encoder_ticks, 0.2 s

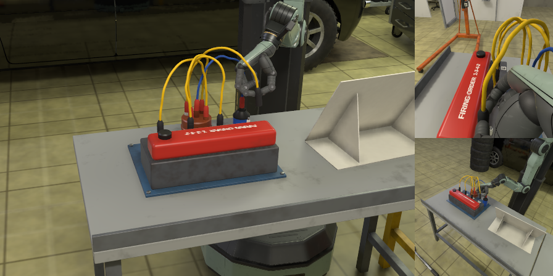R joints 25 -9 130 -19 -82 76, 474 -228 207, 54 7 -84, -4 -99 -11, 5, tips 22 38 129, 24 70 130, 8 54 75, -13 52 68. Torso joints 736. Base. Camera 1908 -668 843, -87 18 -46, 19 98 2
2333,1943,3525,1837,1114,2915,5,22,38,129,24,70,130,8,54,75,-13,52,68,736,0,0,2048

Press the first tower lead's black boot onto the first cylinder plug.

2311,1944,3478,1748,1140,2930,0,24,51,122,27,58,124,8,54,75,-13,52,68,736,0,0,2048
